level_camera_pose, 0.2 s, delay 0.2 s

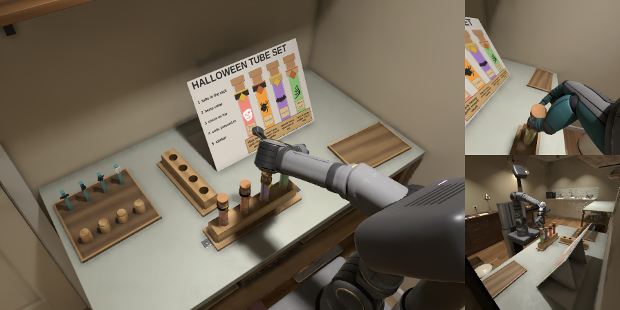R 149 776 696, -16 87 47, 94 -1 34, 15, tips 13 20 104, 13 56 105, 5 38 52. Base. Camera 960, 0 74 67, 100 0 0
R537694424484587547594499534015t500500500i500500500m500500500 B500500500

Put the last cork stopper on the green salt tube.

R537697424484587547594499534000t501508498i501492498m500500501
